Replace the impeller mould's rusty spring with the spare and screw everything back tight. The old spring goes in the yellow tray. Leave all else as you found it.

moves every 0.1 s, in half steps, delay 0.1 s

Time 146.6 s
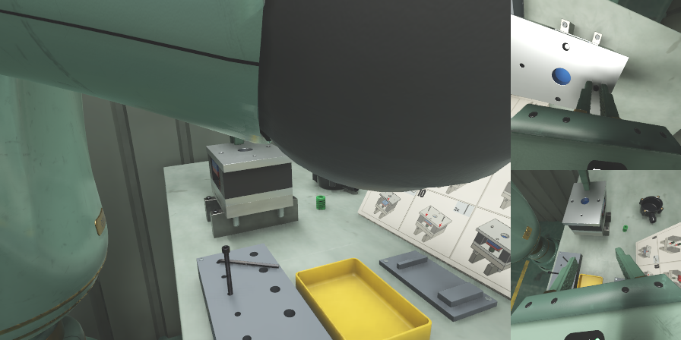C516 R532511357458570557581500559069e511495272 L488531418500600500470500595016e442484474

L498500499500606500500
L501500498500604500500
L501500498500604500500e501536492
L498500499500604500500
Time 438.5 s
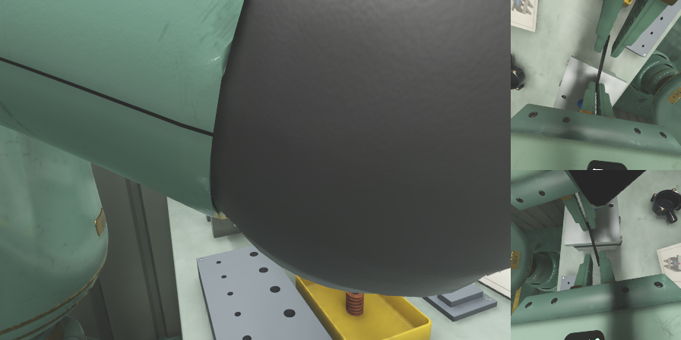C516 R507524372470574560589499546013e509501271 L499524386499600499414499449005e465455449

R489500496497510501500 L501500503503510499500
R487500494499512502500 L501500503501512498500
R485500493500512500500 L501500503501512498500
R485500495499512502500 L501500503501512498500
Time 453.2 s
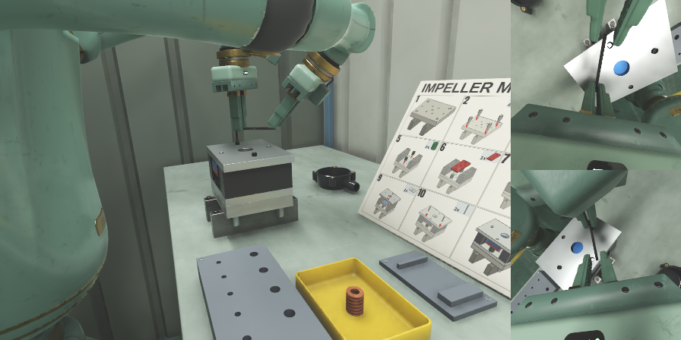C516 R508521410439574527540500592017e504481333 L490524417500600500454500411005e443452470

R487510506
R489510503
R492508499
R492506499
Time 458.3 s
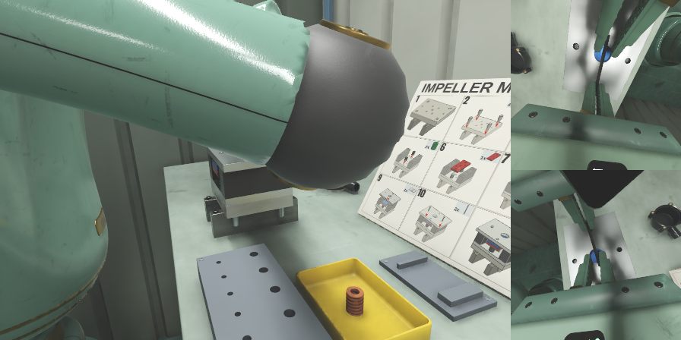C516 R493525401485574566597500523014e510504296 L489524416499600500405499468005e443458471

R484502499500512500500 L504500501501514498500
R484502499499512502500 L504500501501512498500
R482502498499512502500 L504500501501512496500
R482502498499512502500e495514509 L504500501501514496500
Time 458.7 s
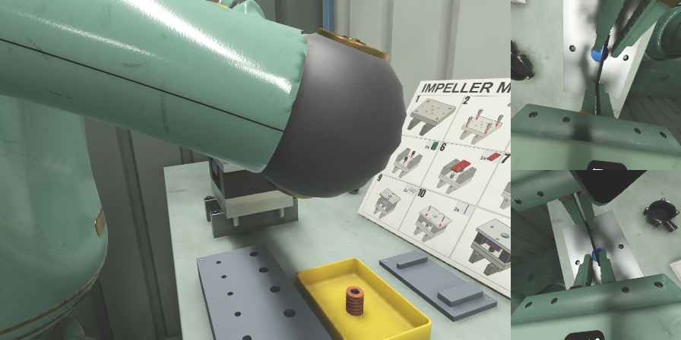C516 R492525400491574567599499514014e510505296 L489524416499600500403499476005e443459471

R482502498499512502500e489524513 L504500501501512498500
L504500501501508498500
hold
hold
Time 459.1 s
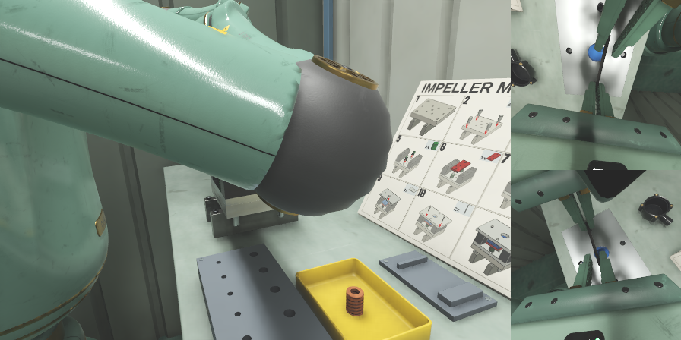C516 R490525400497574568600499505014e509508297 L488524416499600500401499485004e443459471

hold
hold
R487502502497500501500 L504500501501504498500
R483502501e495508509 L504500501501510498500
R481502500499498502500 L504500501499512497500
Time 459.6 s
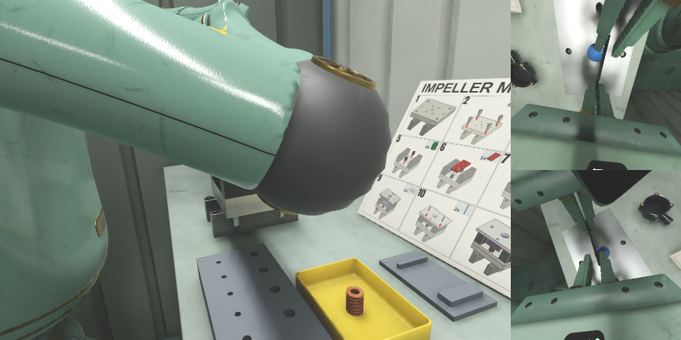C516 R490525400498574567600499504015e509508297 L488524416499600500401499487004e443459471

R480500502 L504500501499512496500
R480502502 L504500501501514496500
R482502503e493512508 L504500499501514498500
R482500503 L504500501501514498500
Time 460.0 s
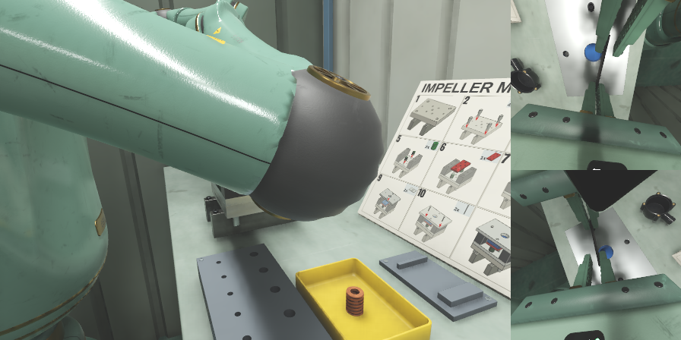C516 R488525400498574567600499504015e508509298 L488524416499600500400499496005e443460472

R482500503 L504500501499512497500
R482500503
L504500501501504496500
R487502502499496502507
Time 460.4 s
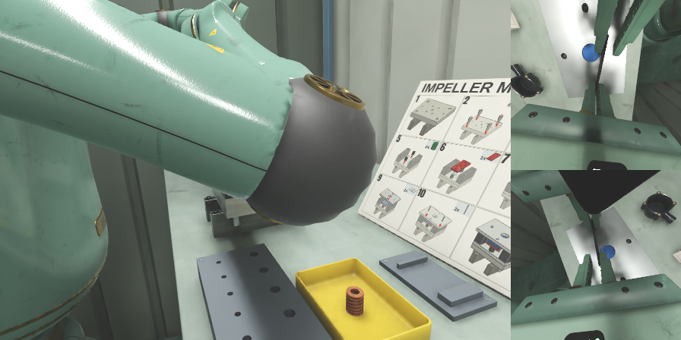C516 R487525400498574567600499503015e507510298 L488524416499600500400499502005e443461472

hold
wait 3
R493502502 L504500501499498497500
R499502502 L504500501499494497500
R502502501 L504500501501492498500
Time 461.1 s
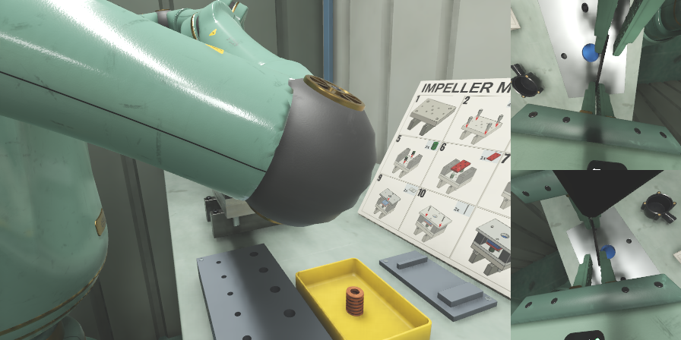C516 R487525400498574567600500504014e507510298 L488524416499600500400499501005e443461472

R506502502 L502500501501490498500
R510502501 L502500501501490498500
R510500501500498500504 L502500501501490498500
R505498497
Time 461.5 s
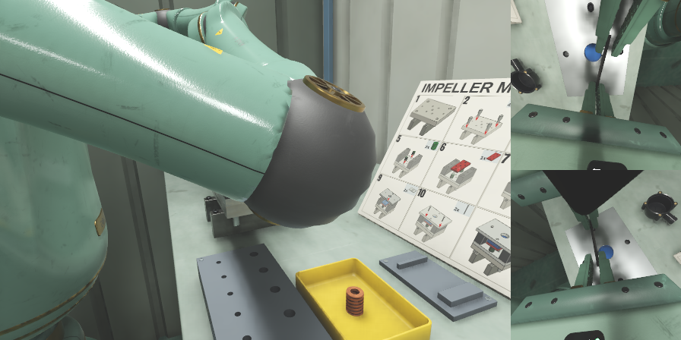C516 R489525400496574567600500505012e507510298 L488524416500600500400500494004e443460472

R502494494500500500506 L500498500500498500500
R501488490 L500496500
R500484485500500500504 L500494500
R501480484 L500490500
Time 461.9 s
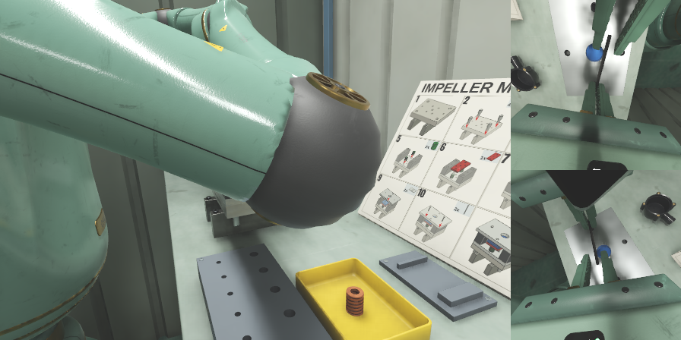C516 R489524399496574567600500506019e508510297 L488524416500600500400500492004e443460472

R500476481 L500488500
R500474479 L500486500
R502476480 L498488499
R502480482 L498490499
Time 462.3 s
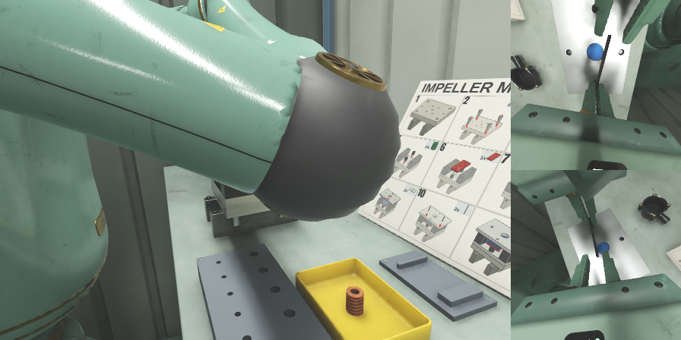C516 R490518394496574567600500506023e509507293 L489522416500600500400500492004e443458472

R501484484498500499505 L498494499
R501490492 L498496499
R499496497500500500500
R498500499500500500497
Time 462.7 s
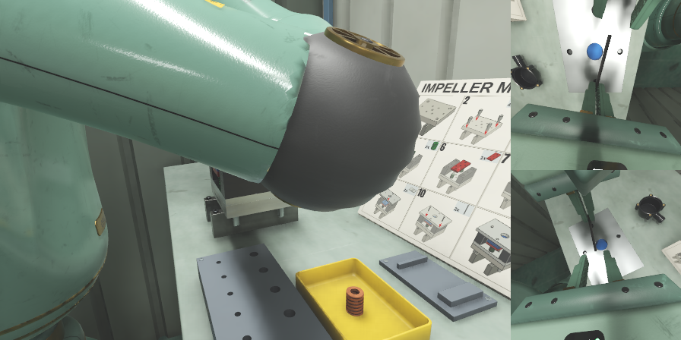C516 R490515391496574567600500505028e510505292 L488520416500600500400500492004e442458472

hold
hold
hold
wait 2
R501498496501496496500 L501496498
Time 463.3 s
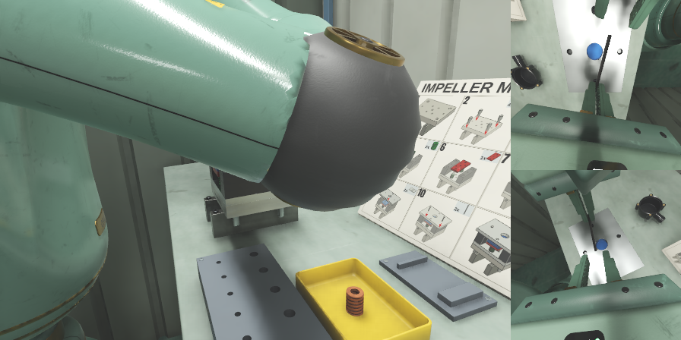C516 R490515391496574567600500505025e510505292 L488520416500600500400500492004e442458472

R502496494502490492500 L501494498
R501496492503488490500 L501492498
R501496490504486489500 L499490496
R502494488502486488500 L500488494
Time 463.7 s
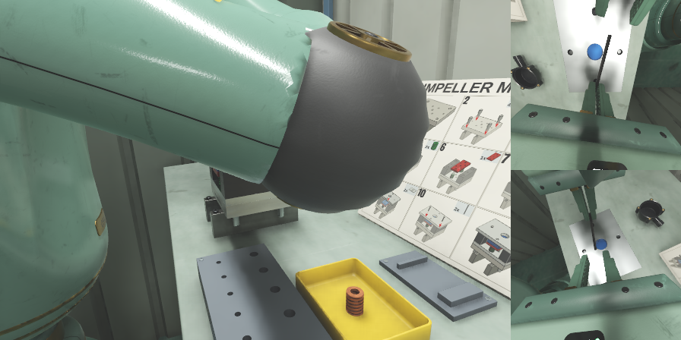C516 R490515390496573568599494513025e510504289 L489519416500600500400500492004e443457471

R502492486502486488500 L502486494500498500500
R503494484504484489500 L500486494497492503500
R505494483504484489500 L501486492494488504500
R505492483502484486500 L501486490492484504500
